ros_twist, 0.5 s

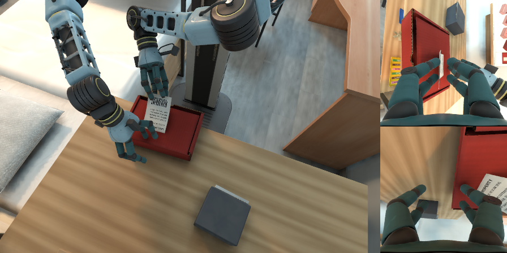R 555 -13 99, 4 47 -88, -100 -2 -6, 62, tips 19 -40 131, 19 39 131, -19 40 131, -19 -40 131. L 398 -32 145, 68 48 -55, 62 1 78, 11, tips 18 13 131, 19 -14 131, -19 -18 132, -19 14 131. Base. Camera 742 174 699, -44 -12 -89, -34 94 4

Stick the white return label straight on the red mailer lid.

right_twist: {linear: {x: 0.000, y: 0.000, z: 0.000}, angular: {x: 0.00, y: 0.00, z: 0.00}}
right_gripper: {position: 0.061}
right_thumb: {thumb_x: 0.000, thumb_y: 0.000, thumb_z: 0.000}
right_index: {index_x: 0.000, index_y: 0.005, index_z: 0.002}
right_middle: {middle_x: 0.000, middle_y: 0.000, middle_z: 0.000}
right_ring: {ring_x: 0.000, ring_y: 0.000, ring_z: 0.000}
left_twist: {linear: {x: 0.000, y: 0.000, z: 0.000}, angular: {x: 0.00, y: 0.00, z: 0.00}}
left_gripper: {position: 0.011}
left_thumb: {thumb_x: 0.000, thumb_y: 0.000, thumb_z: 0.000}
left_index: {index_x: 0.000, index_y: 0.000, index_z: 0.000}
left_middle: {middle_x: 0.000, middle_y: 0.006, middle_z: -0.001}
left_ring: {ring_x: 0.000, ring_y: 0.000, ring_z: 0.000}
cmd_vel: {linear: {x: 0.000, y: 0.000}, angular: {z: 0.000}}
